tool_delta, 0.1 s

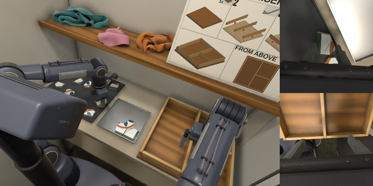R 274 544 278, 0 100 0, 91 0 -41, 110. L -132 673 591, 0 100 0, 51 0 -86, 48. Base. Camera 717, 8 70 71, 99 -12 0

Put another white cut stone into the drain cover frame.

R500500500500500500500 L508513500500500519495
